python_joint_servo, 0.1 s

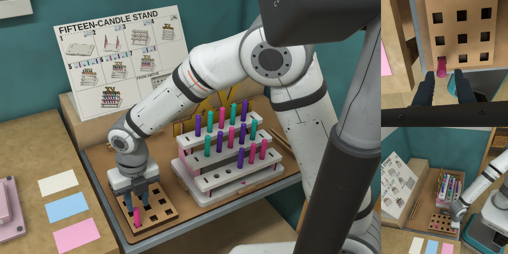R joints -63 22 115 -1 42 40, 273 413 908, 1 0 -100, 40 -92 1, 29. Torso joints 455. Base. Camera -337 339 1609, 79 -7 -61, -8 -100 1
arm.servo_j([-1.098, 0.392, 2.014, -0.010, 0.735, 0.691])
arm.gripper.move(0.029)
torso.move(0.455)
base.move(0.000, 0.000, 0.000)

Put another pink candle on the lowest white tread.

arm.servo_j([-1.104, 0.436, 2.016, -0.004, 0.684, 0.692])
